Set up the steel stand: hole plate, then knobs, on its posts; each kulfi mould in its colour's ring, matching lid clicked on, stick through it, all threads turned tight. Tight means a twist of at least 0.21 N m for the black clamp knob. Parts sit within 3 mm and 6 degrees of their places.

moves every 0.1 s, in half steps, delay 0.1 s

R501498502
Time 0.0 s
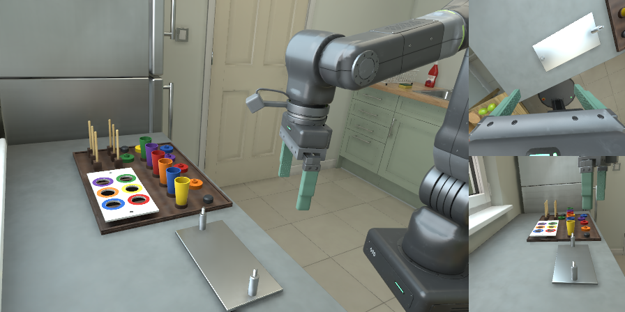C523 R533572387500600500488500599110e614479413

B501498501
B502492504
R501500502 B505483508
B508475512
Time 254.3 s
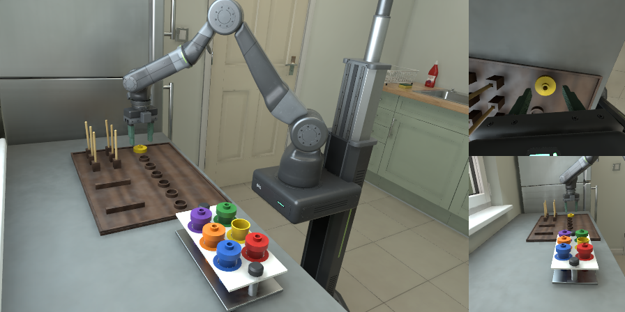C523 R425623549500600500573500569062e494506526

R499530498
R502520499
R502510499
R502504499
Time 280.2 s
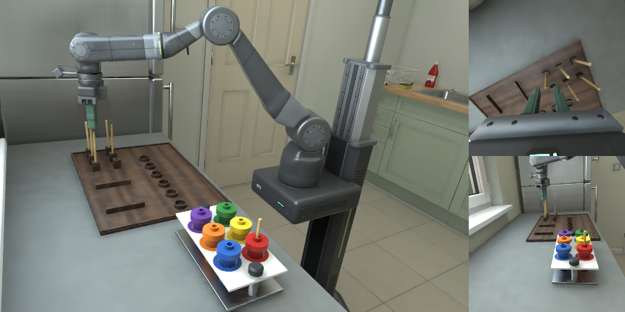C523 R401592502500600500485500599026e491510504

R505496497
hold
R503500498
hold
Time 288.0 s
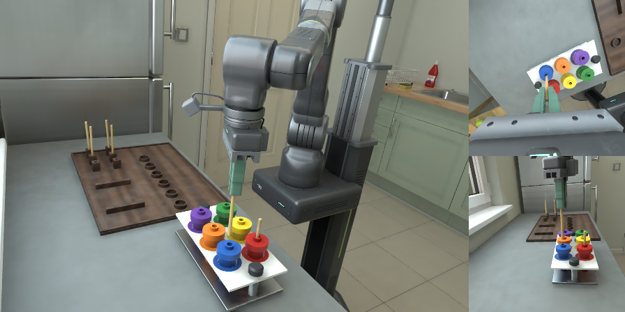C523 R507578389500600500485500599006e550492466

R501532502
R499546503
R499558503
R501564502
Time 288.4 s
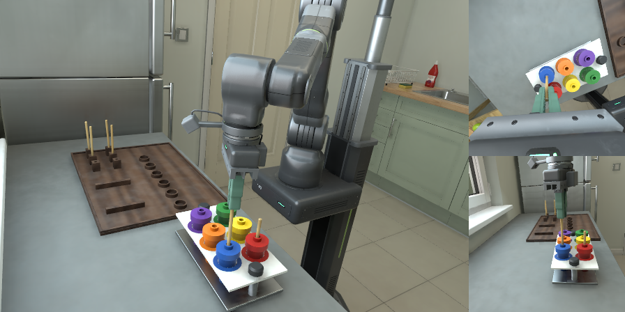C523 R507587389500600501485499599006e549494463

R502562503498500501500
R500554504
R500540504
R499528503
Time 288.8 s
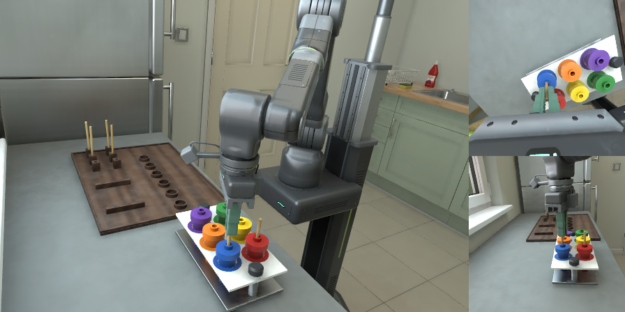C523 R507600389500600500485500599006e548497459

R501516502
R501506502
R501500502500500500520
hold
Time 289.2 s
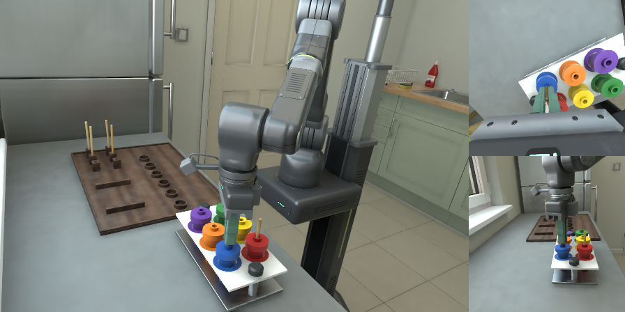C523 R507603389500600500485500599006e548498458

hold
hold
hold
hold
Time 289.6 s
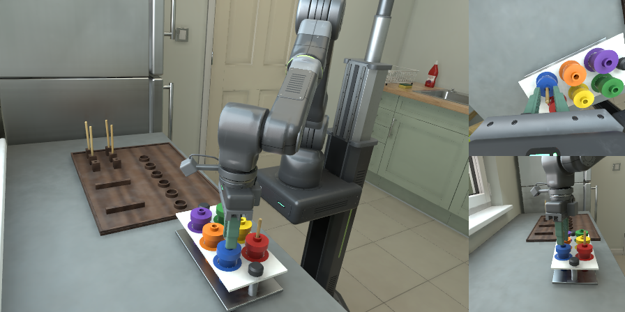C523 R507604389500600500485500599026e548498457

hold
hold
R502488503
R500472504
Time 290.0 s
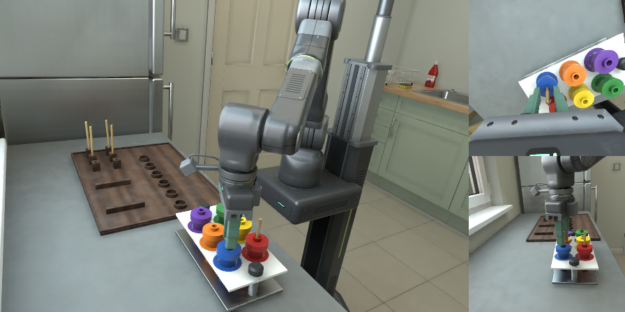C523 R507603389500600500485500599026e548498458

R499450505
R493434511
R479428531
R463432555
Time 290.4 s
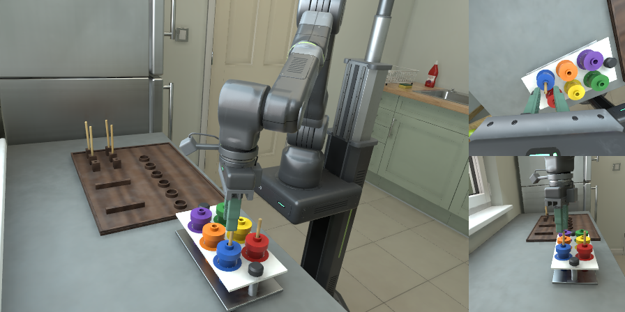C523 R505590391500600500485500599026e549493464

R449450575
R441468584
R437482586
R436490587
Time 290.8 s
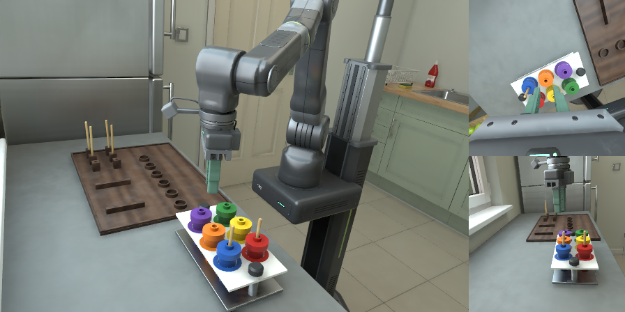C523 R493583408500600500485500599026e546488475

R437494589
R437498589
R437500589
R437502589
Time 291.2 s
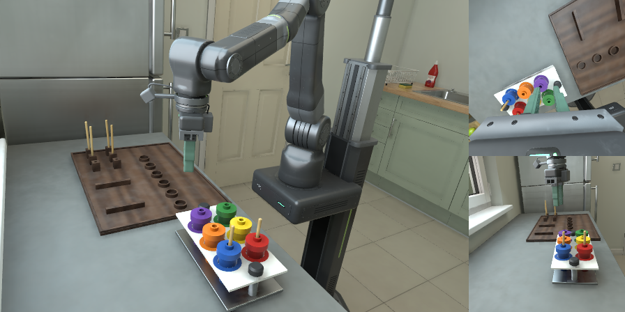C523 R479582427500600500485500599026e542486484

R437502589
R436502587
R436502587
R437502589
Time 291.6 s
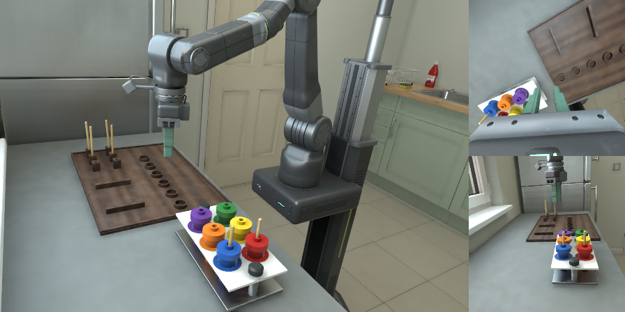C523 R465583446500600500485500599026e536485490

R437500589
R437500586
R437502586
R437502586
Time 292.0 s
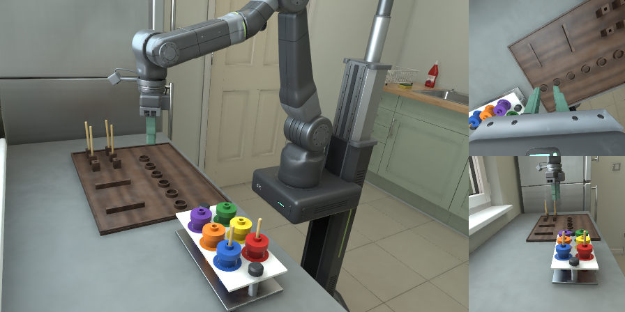C523 R451584465500600500485500599026e529486495

R437502589
R438500588
R438502588
R437502586
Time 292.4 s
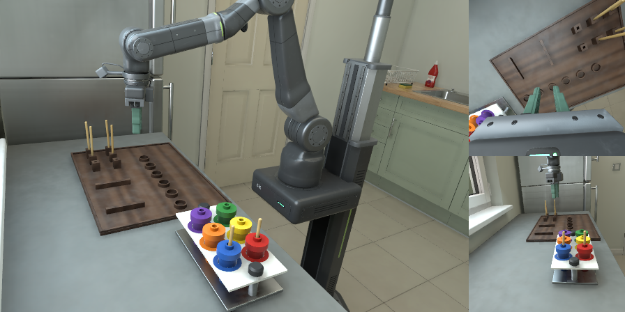C523 R437584484500600500485500599026e520489500

R437502586
R437500586
R437502586
R439504585
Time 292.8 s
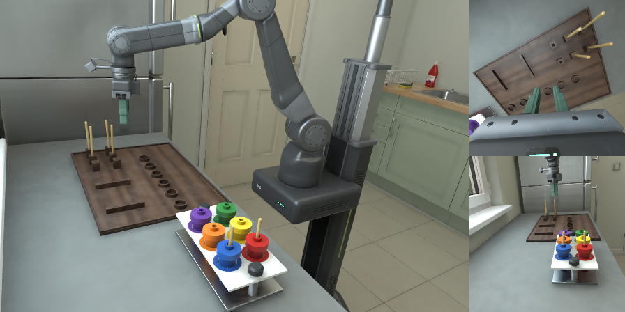C523 R422585503500600500485500599026e510495506

R442506582
R446510574
R457518561
R470524544
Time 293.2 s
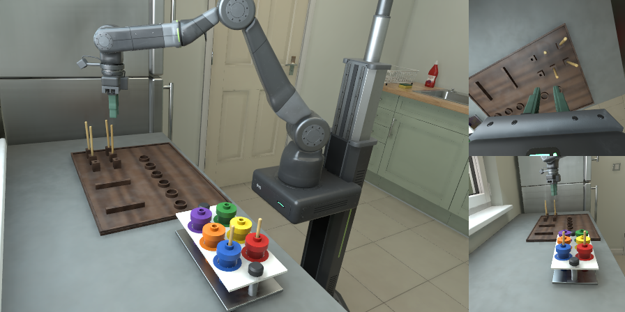C523 R410588519500600500485500599026e499502512

R486522523
R496518509
R501508502
hold
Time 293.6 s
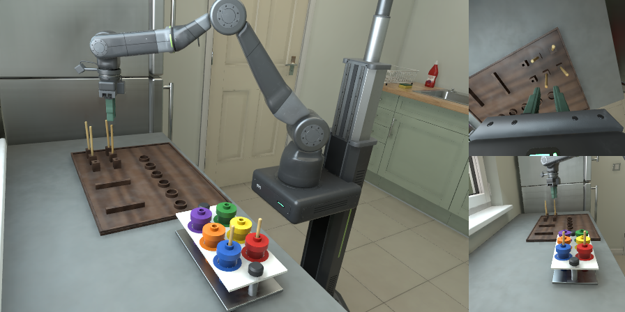C523 R408592522500600500485500599026e496504513

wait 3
R503498498
R504498495
hold
hold
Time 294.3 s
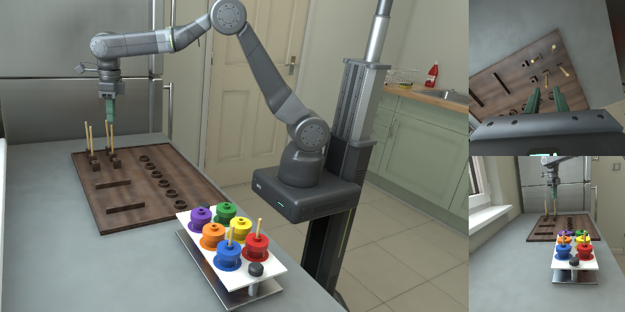C523 R408592522500600500485500599026e496504513

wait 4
R503508498
R503520498
R503534501
R503544501
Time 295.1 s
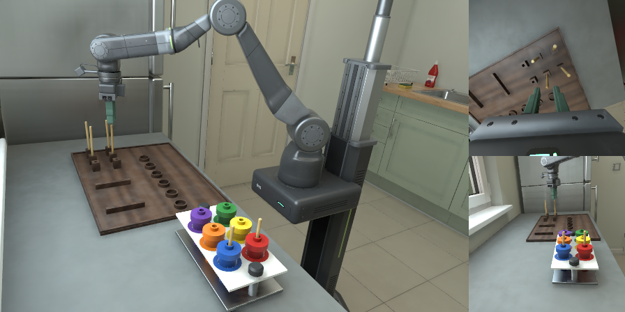C523 R408595522500600500485500599026e495505513

R504544500
R504534500
R503522501
R502512499
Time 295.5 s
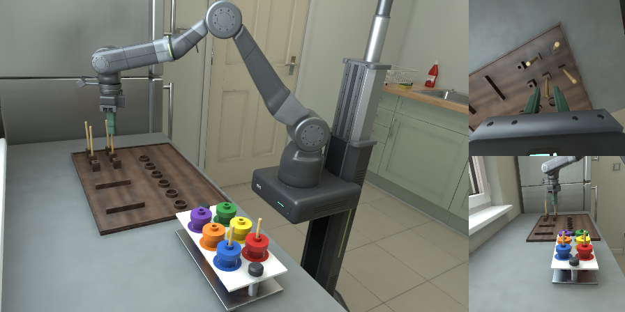C523 R409604522500600500485500599026e493507513

hold
R503500498
R503498501500502500474
hold
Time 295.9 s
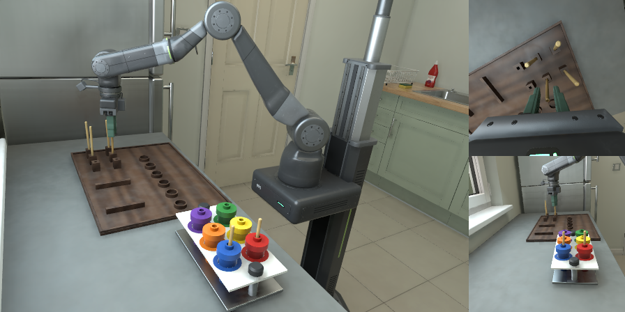C523 R408605522500600500485500599026e493508513

R502498499500500500500
hold
hold
hold
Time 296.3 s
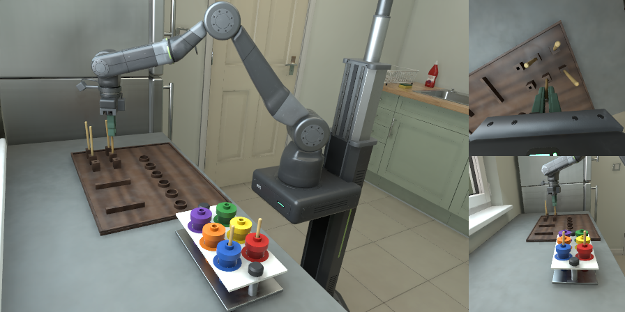C523 R408605522500600500486500599006e492508513

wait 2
R503488501
R503472501
R504446500
R507426496
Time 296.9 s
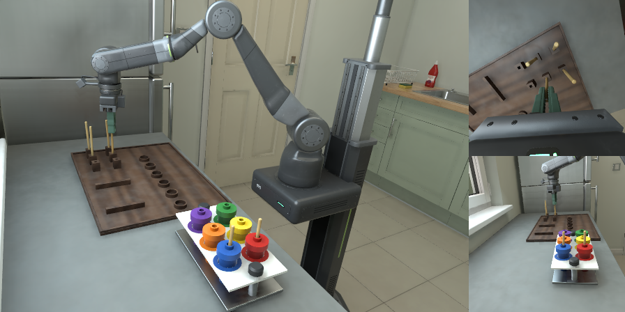C523 R408599522500600500486500599006e494506513

R518412483
R532408467
R549418450
R564438436
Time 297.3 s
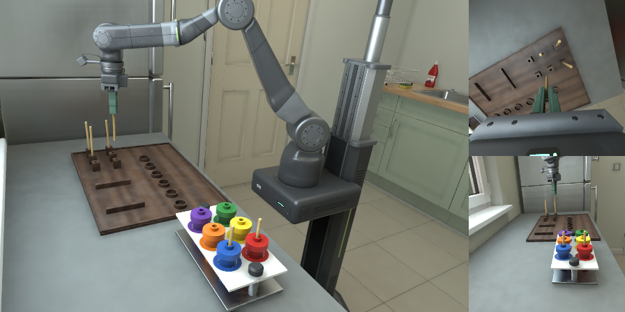C523 R416579514500600500486500599006e504498511

R572456426
R576466424
R577476422
R578482421
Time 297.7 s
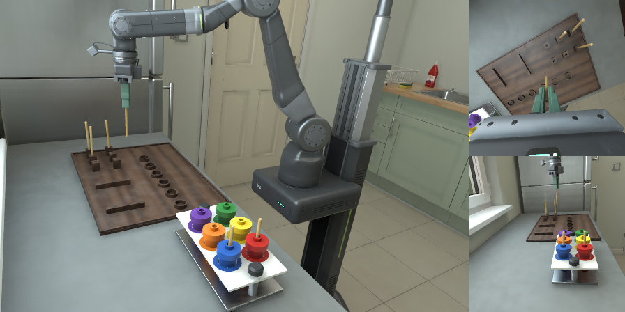C523 R430573499500600500486500599006e519489506

R578488421
R578492421
R578494421
R578496421
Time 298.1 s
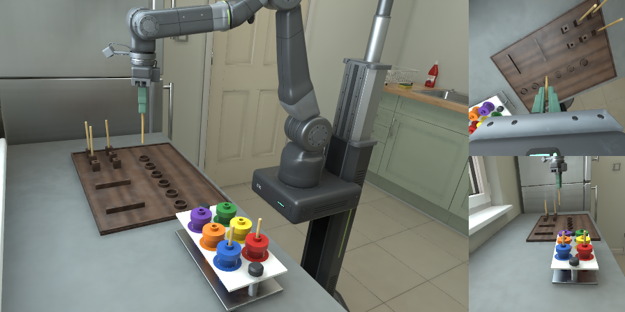C523 R447572482500600500486500599006e532484502

R578496421
R578498421
R578498421
R578496421
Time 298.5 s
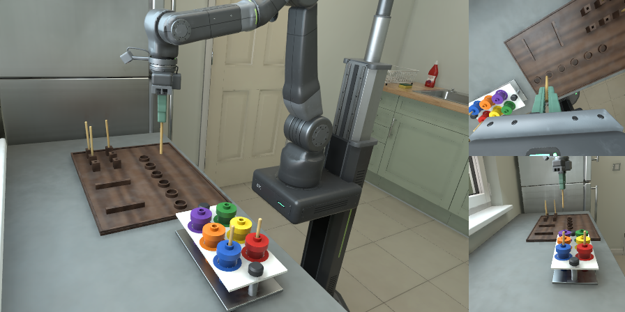C523 R463571464500600500486499599006e542481500

R577496422
R577496422
R578498421
R578498421
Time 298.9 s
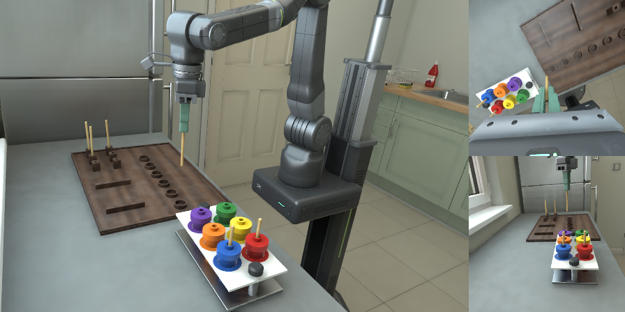C523 R480571446500600501486499599006e550480498

R577498422
R577496422
R577496422
R577498422
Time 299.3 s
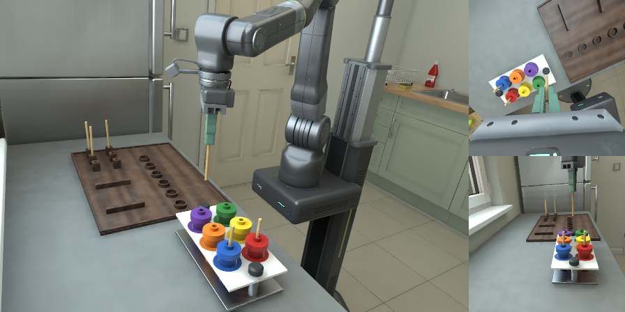C523 R496570429500600501486499599006e554480494

R574502425
R568508431
R555516444
R540522458
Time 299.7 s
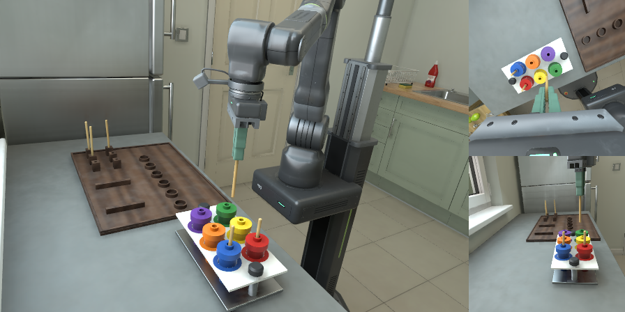C523 R511572414500600501486499599006e557481488

R522522478
R509518492
R503510501
hold
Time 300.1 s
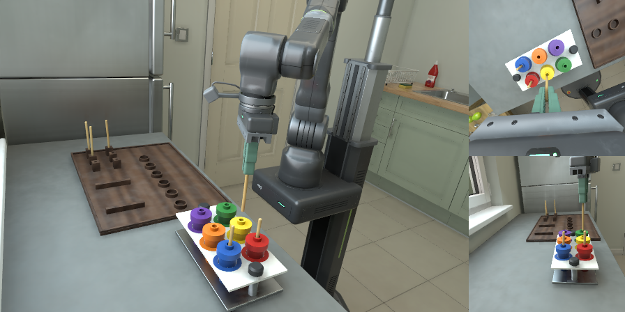C523 R514577411500600500486500599006e557482485

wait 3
R499500503
R499500505
hold
R498498504
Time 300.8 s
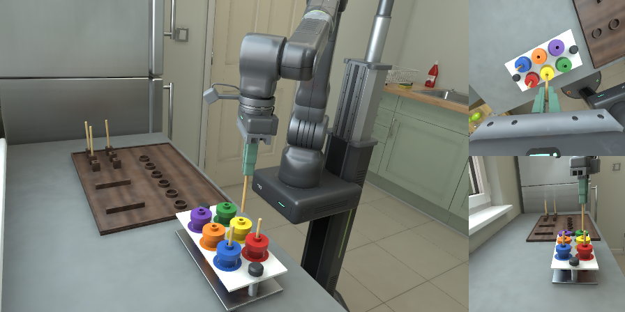C523 R514577411500600500486500599006e557482485

hold
hold
hold
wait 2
R502508503
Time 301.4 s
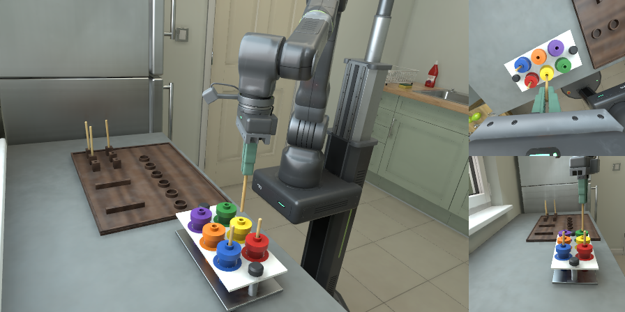C523 R513577411500600500486500599006e557482485

R502520503
R501530502
R501536502
R501546502
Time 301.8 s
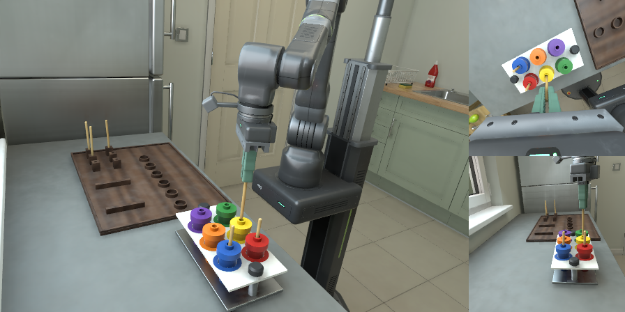C523 R514583411500600500486500599006e556483483

R501556502
R501564502
R499564503
R499554503
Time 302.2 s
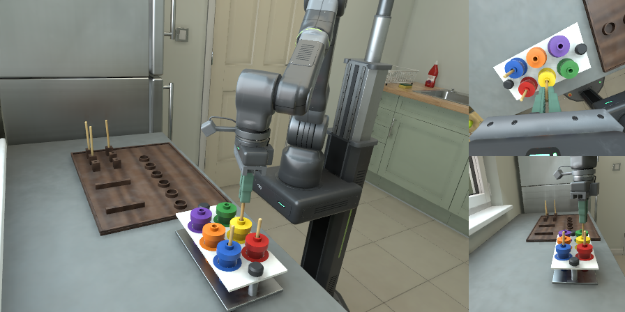C523 R514596411500600500486500599006e554486477

R499542503
R502528503
R502516503
R501506502
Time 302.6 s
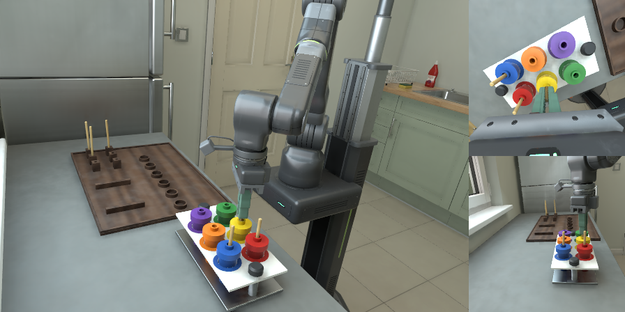C523 R514603411500600500486500599006e553488473

R499500503500500500520
R499500503
hold
hold
hold
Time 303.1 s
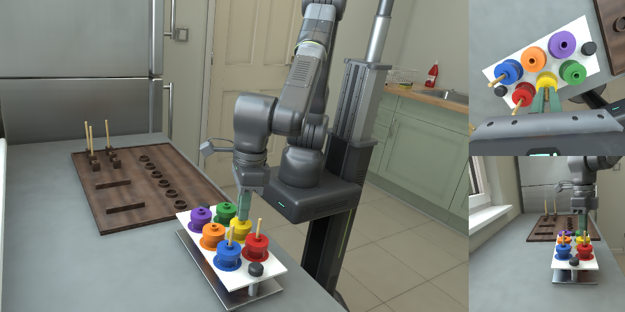C523 R514604411500600500486500599026e552488473

R501498502
hold
hold
hold
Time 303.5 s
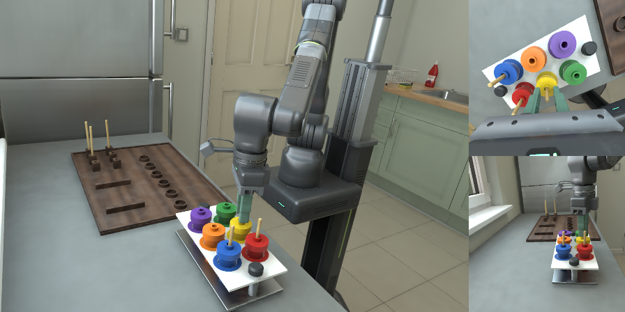C523 R514604411500600500486500599026e552488473

R499488503
R499472503
R499450505
R493432511
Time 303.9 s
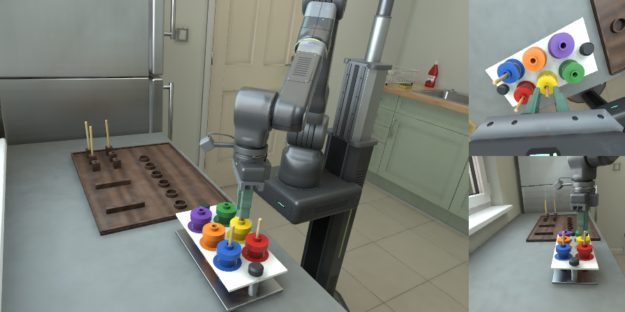C523 R514598411500600500486500599026e553486476

R471426529
R447434548
R429452561
R422470568
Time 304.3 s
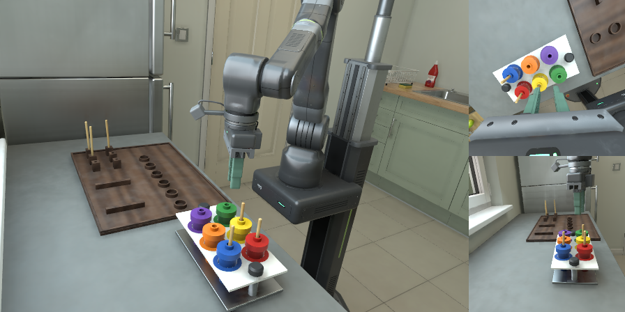C523 R504584420500600500486500599026e553483486

R418482573
R419492574
R418498573
R416500574
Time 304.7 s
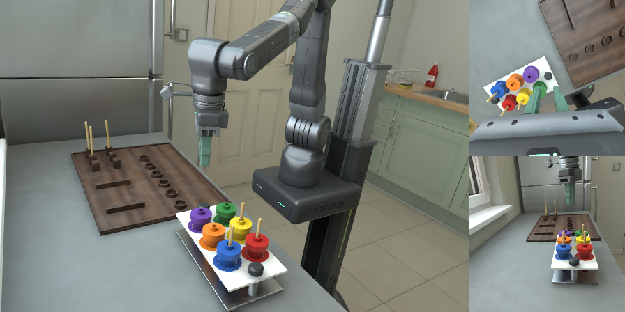C523 R486582435500600500486500599026e547482491

R416502574
R418502573
R418502573
R418502573
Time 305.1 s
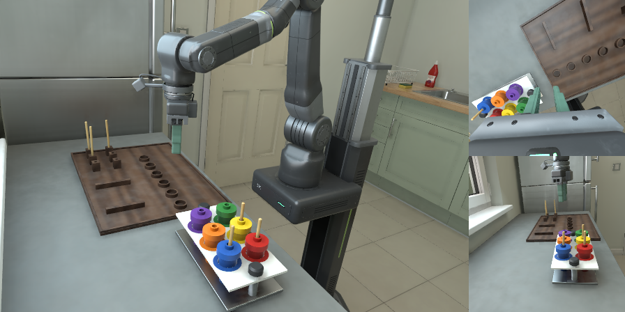C523 R467583451500600500485500599026e539483493

R418504573
R418502573
R418502573
R418502573
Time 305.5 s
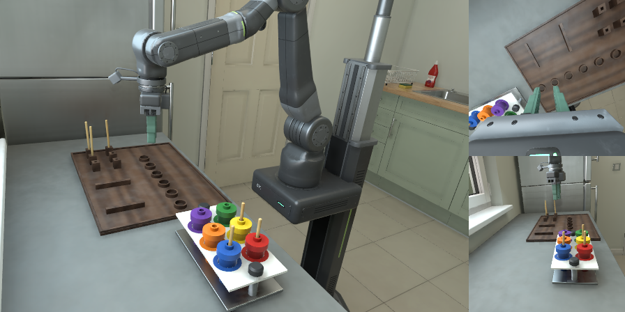C523 R449583467500600500485500599026e529487495

R419502572
R419502572
R419502572
R419502572
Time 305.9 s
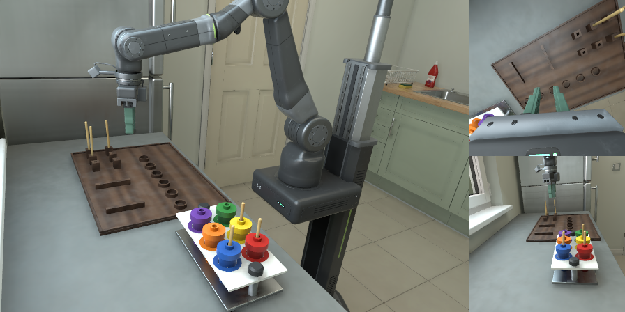C523 R431584482500600500485500599026e516492498

R419500572
R419502572
R419502572
R419502572
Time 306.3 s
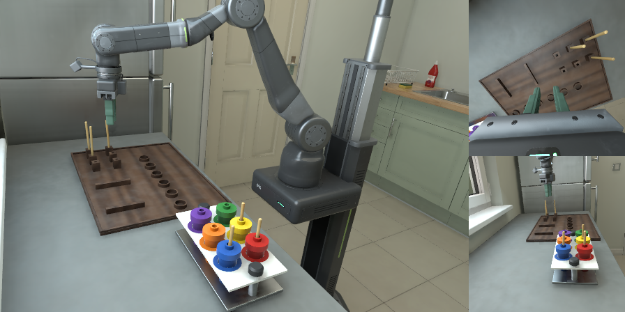C523 R413585498501600500486500599026e502501503

R422506568
R428512562
R444520550
R461524535
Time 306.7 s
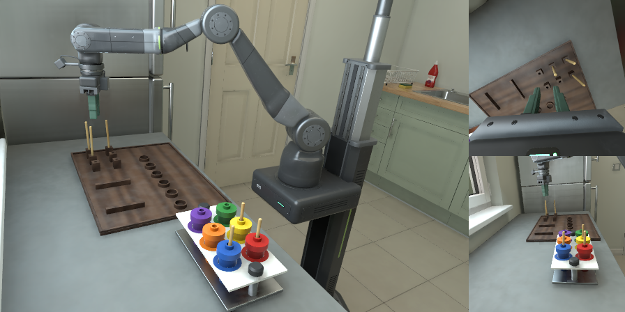C523 R396589512500600500485500599026e488512508

R479522520
R493516509
R501508502
hold
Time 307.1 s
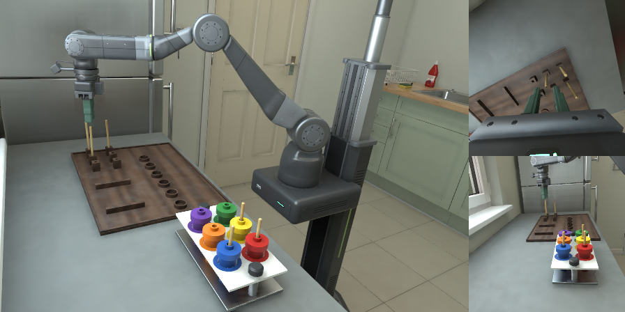C523 R394592514500600500486500599026e485516509

hold
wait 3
R505496497
hold
hold
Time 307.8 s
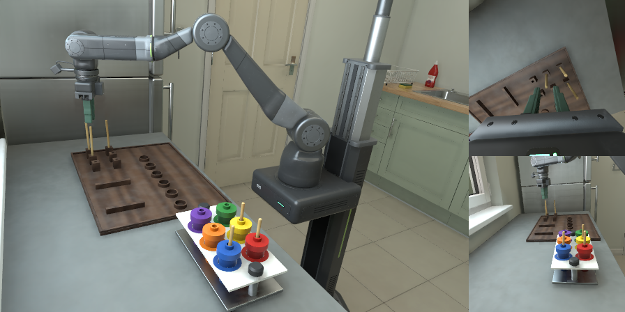C523 R394592514500600500486500599026e486516509

hold
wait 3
R503508498
R503520498
R502534499
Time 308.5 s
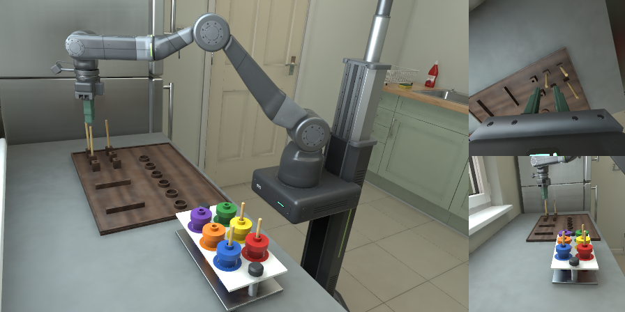C523 R394593514500600500486500599026e485516509

R502544499
R502542499
R504534500
R504524500
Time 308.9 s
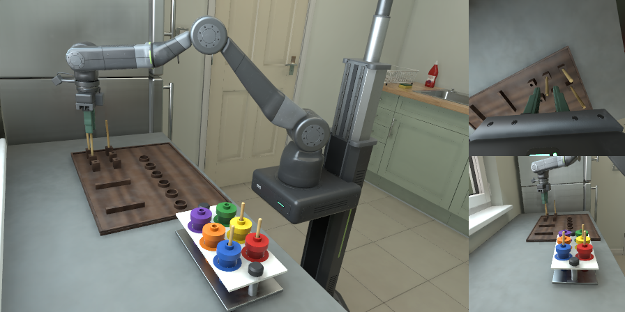C523 R394602514500600500486500599026e483518508

R502514499
hold
hold
R504496500500500500474
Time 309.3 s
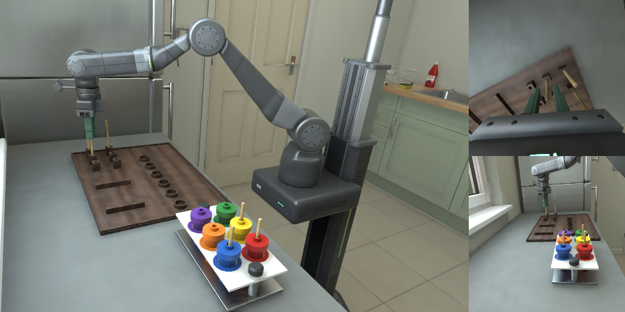C523 R394605514500600500486500599026e483519508

hold
hold
R502498499
hold
hold
